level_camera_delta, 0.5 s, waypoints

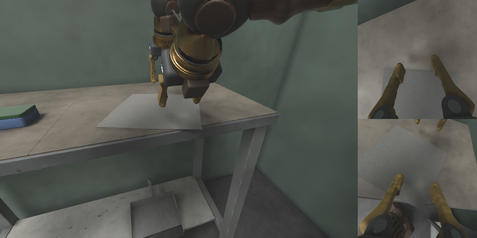R 1 110 315, -16 71 69, 97 -1 23, 62. L -50 110 531, -10 90 42, 97 0 23, 62. Camera 1019, 0 46 89, 100 1 0

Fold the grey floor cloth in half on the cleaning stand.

R435519474500533500500 L500519474500532500500
